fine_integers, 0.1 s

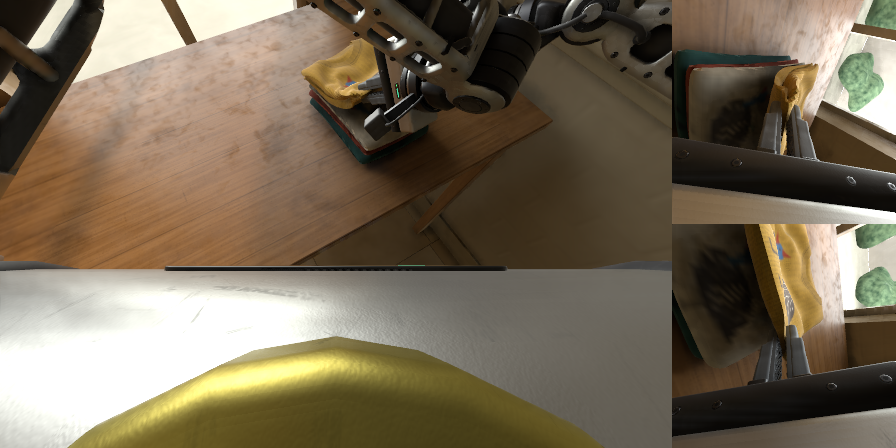R 518 -168 940, 49 62 -61, 53 35 77, 7. L 444 -54 939, 64 43 -63, 53 35 77, 8. Base. Head 0 69. Camera 96 0 1222, 36 0 -93, 0 -100 0
51849,-16812,93981,11143,24054,12641,708,44419,-5397,93861,11999,22208,10555,761,0,0,0,-3,12008

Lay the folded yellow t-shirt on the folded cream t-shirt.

51243,-17113,92876,11070,23989,12669,501,43912,-5697,92854,11914,22141,10583,477,-1,5,4,-3,12000
